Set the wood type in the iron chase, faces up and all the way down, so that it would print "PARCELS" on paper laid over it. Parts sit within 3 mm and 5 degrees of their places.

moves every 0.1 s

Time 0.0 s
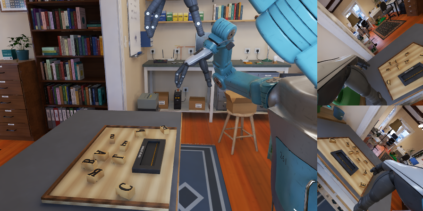C517 R536545466500600500400500499096t515488623i521606624m504606625e579547515 L513497393500600500600500501096t515512623i521394624m504394625e554495339

hold
B502496506
B506488520
B513477537
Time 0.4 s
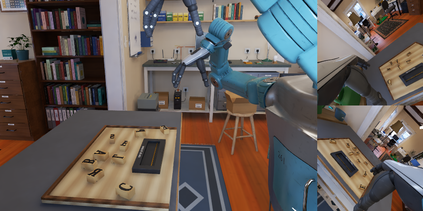C517 R532544466500600500400500495096t515488623i521606624m504606625e575547516 L512497391500600500600500505096t515512623i521394624m504394625e554495339

B518468552
B521463560
B521463560
B518467552
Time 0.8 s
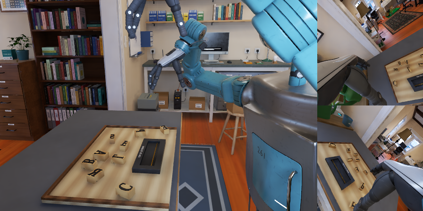C517 R509545463500600500403500478096t515488623i521606624m504606625e544547519 L502497385500600500597500522096t515512623i521394624m504394625e554495341

B513476539
B507488521
hold
hold
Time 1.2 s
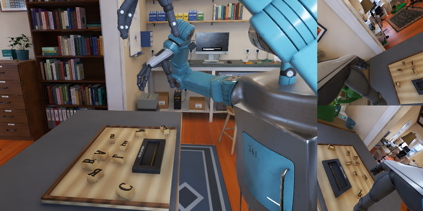C517 R502544460500600500404500472096t515488623i521606624m504606625e530547519 L499497383500600500596500528096t515512623i521394624m504394625e553495342

hold
hold
hold
hold
hold
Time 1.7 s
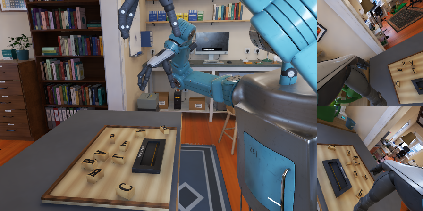C517 R502545460500600500404500472096t515488623i521606624m504606625e531547519 L500497383500600500596500528096t515512623i521394624m504394625e553495342

hold
R493511505t500503501i500497501m500497500e520499512
R486523510500501500500t500508501i500492501m500491500e540496523
R479534514500502500500t500512501i500489501m500488500e558485527
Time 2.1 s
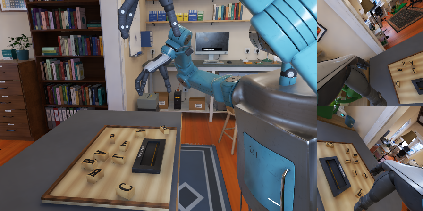C517 R498551463500600500404501473091t515494624i521599626m504600625e538547523 L499497383500600500596500528096t515512623i521394624m504394625e553495342

R475541516500502500500t500512500i500488500m500488500e561475522
R475547518500502501500t500511500i500489500m500488500e554472514
R476551518500502501500t500504500i500499500m500498500
R478549516499502501500t500511500i500494500m500496500
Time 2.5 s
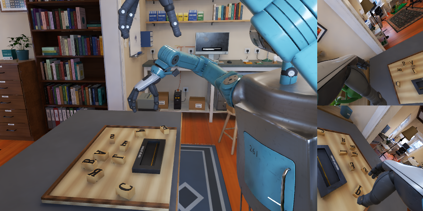C517 R488571470501600501403501476069t515505624i521590626m504590625e558538529 L499497383500600500596500528096t515512623i521394624m504394625e553494342

R482545512t500503500i500498500
R489536507t500504500i500497500m500495500
R494528504t500504500i500497500m500498500
R498516502t501518498i500488499m500495499
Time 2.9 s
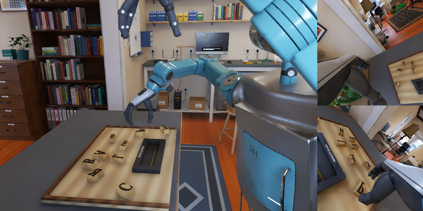C517 R484585473500600500403500477057t515512624i521584626m504585625e560536529 L499497383500600500596500528096t515512623i521394624m504394625e553494342

Rt500500499i500501500m500499500
Rt500495500i500502500m500499500
Ri500504500
R499502500
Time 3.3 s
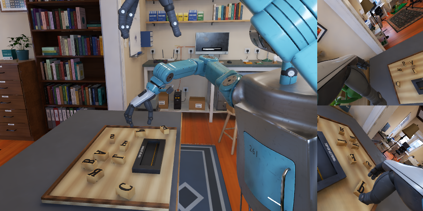C517 R484585473500600500403500477057t515512624i521583625m504584625e561536529 L499497383500600500596500528096t515512623i521394624m504394625e553494342

R499511500500501500500t500498500
R499520499
R500521499
R500516499
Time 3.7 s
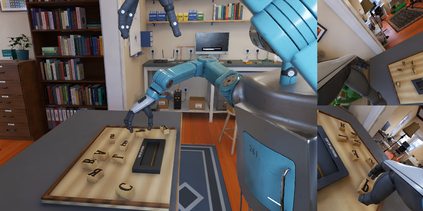C517 R483592473500600500403500478058t515510624i521583625m504584625e560536529 L499497383500600500596500528096t515512623i521394624m504394625e553494342

R500509499
hold
R500500500
hold
Rt500503500i500497500m500497500
R500500501t500509500i500492500m500492500
